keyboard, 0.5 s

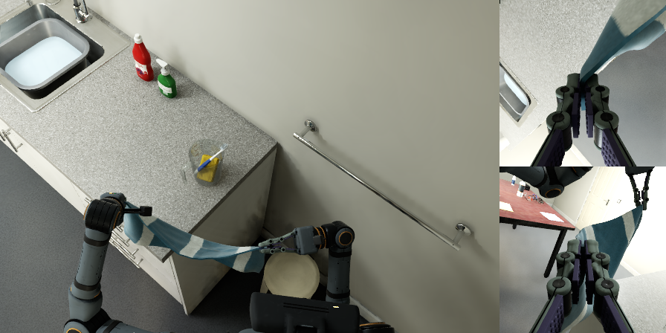R 104 1258 484, -97 -9 -23, -18 -38 91, 2. L -299 1190 581, -4 83 56, -1 56 -83, 2. Camera 1505, 4 86 51, 100 -5 0

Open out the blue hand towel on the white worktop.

R> x2 L> x2
